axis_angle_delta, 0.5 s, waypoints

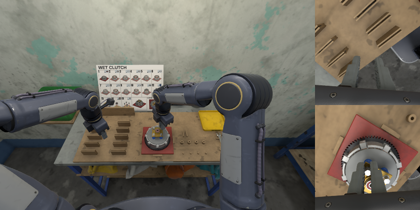R 489 -32 113, 0 0 -100, -82 -57 0, 9. L 413 246 164, 0 0 -100, -71 -70 0, 24. Base. Camera 54 0 723, 70 -1 -72, -1 -100 0

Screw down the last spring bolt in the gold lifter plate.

right position: -0.6 -0.1 0.0; rotation: 0.00 0.00 -1.00 50.0; gripper: 2.4
left position: 0.0 0.0 0.0; rotation: 0.65 0.61 0.46 0.1
base: 0.0 0.0 0.0
